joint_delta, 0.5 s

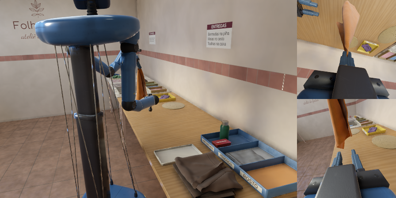R joints 13 -12 99 77 -50 -84, 522 -150 207, 79 58 -21, 59 -81 0, 32. L joints -17 49 85 14 -110 158, 676 -24 461, 31 -34 -89, 73 68 0, 3. Torso joints 808. Base. Camera -1156 -808 720, 90 35 -28, 35 -94 -4

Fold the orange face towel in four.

L500500500501500501497 B500500500
